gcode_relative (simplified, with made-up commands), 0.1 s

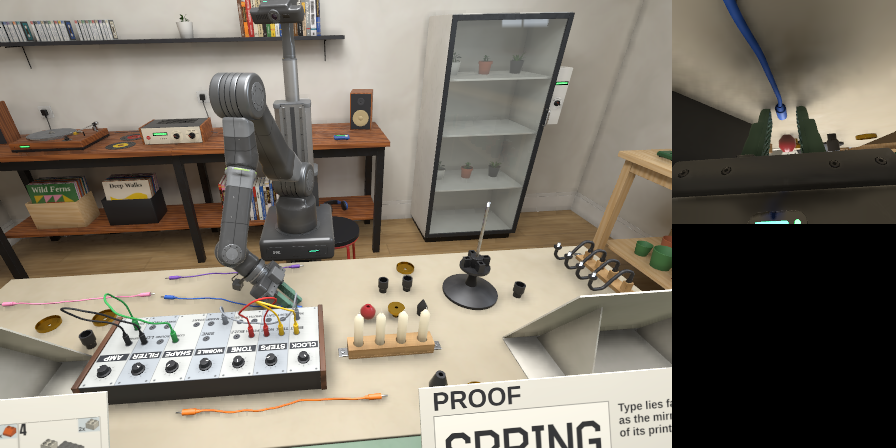R 442 8 16, 15 69 -71, -98 22 0, 26. Base. Camera 1167 92 668, -87 4 -49, 5 100 -2

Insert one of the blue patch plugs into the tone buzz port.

G91 G1 X-0.6 Y-0.2 Z-0.6 A0.0 B0.0 C0.0 S0.2
